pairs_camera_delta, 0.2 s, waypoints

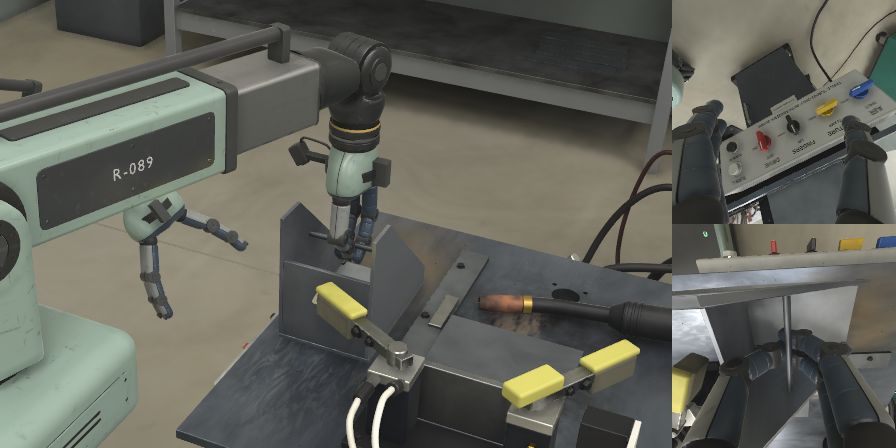R 16 33 1321, -4 87 49, 41 -44 80, 0, tips 0 0 143, 12 2 145, -12 2 145. L -195 73 1539, 55 78 30, 69 -63 36, 126, tips 0 75 146, 12 -74 147, -12 -74 147. Camera 1510, 4 -87 -50

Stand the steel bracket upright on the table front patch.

R: position x=-1 y=+2 z=-1 rotation rx=+0.2 ry=+0.0 rz=-0.1 thumb thumb_x=+0 thumb_y=+26 thumb_z=-19 index index_x=+0 index_y=-22 index_z=-13 middle middle_x=+0 middle_y=-22 middle_z=-14 | L: position x=-1 y=+0 z=-1 rotation rx=+0.1 ry=+0.0 rz=+0.0 thumb thumb_x=+0 thumb_y=-1 thumb_z=+0
